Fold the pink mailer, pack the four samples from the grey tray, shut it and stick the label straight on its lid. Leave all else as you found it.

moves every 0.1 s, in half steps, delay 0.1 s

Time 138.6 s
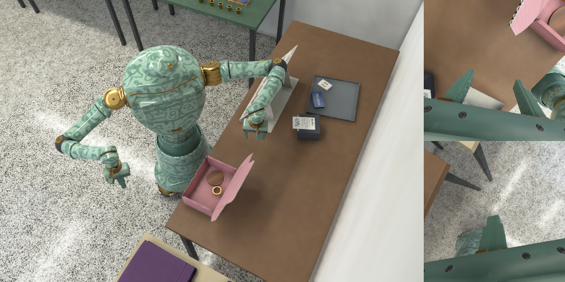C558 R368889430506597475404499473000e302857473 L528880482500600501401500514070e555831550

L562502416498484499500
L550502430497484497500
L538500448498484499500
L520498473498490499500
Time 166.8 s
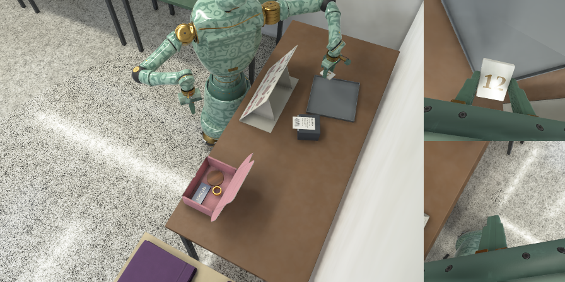C558 R448889532507597475404499472000e382857575 L635899597500600500425500434049e634839669

Re500500500 L473400467502516501500e503466459
L470400464501516498500
L471398463501516498500
L468402463502516501500
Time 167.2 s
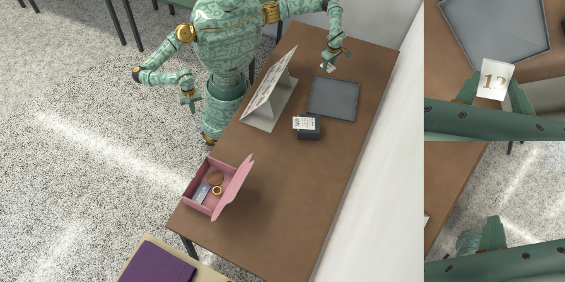C558 R448889532506597475404499472000e382857575 L630877591501600500419501442049e634833662

L470404461500516500500
L473414467500516500500
L479432475500516500500
L489458485500512500500
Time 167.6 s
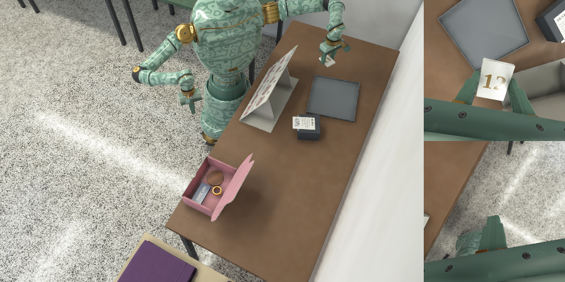C558 R448889532506597475404499472000e382857575 L624858583500600501412501452049e633823651

L494482495
hold
hold
hold
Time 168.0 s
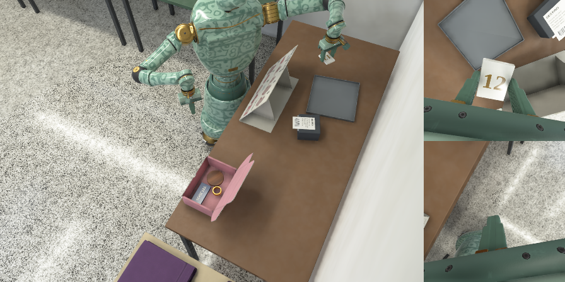C558 R448889532507597475404499472000e382857575 L622852581500600501410501457049e632820649

B500499501
B501495502
L500498500 B503490505
B505485509
B507480512
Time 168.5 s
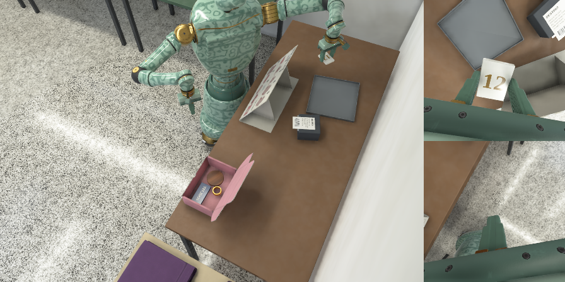C558 R447889531507597475404499472000e381857573 L621852581500600501410500456049e630820649

B509474514
B511469517
B512464520
B513460522
